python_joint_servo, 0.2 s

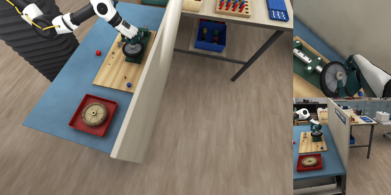R joints 26 25 83 8 -75 25, 557 -445 123, 0 0 -100, 88 -47 0, 27, tips 16 18 107, 16 77 107, 6 43 73, -10 41 63, -22 39 58. Torso joints 380. Base. Camera 465 -1047 647, 12 44 -89, 96 -29 -2
arm.servo_j([0.460, 0.428, 1.449, 0.139, -1.311, 0.428])
arm.gripper.move(0.027)
arm.move_thumb(0.016, 0.018, 0.107)
arm.move_index(0.016, 0.077, 0.107)
arm.move_middle(0.006, 0.043, 0.073)
arm.move_ring(-0.010, 0.041, 0.063)
arm.move_little(-0.022, 0.039, 0.058)
torso.move(0.380)
base.move(0.000, 0.000, 0.000)

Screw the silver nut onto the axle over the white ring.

arm.servo_j([0.468, 0.435, 1.463, 0.146, -1.332, 0.427])
arm.gripper.move(0.025)
arm.move_thumb(0.017, 0.019, 0.107)
arm.move_index(0.016, 0.075, 0.107)
arm.move_middle(0.006, 0.043, 0.074)
arm.move_ring(-0.010, 0.041, 0.064)
arm.move_little(-0.021, 0.039, 0.060)
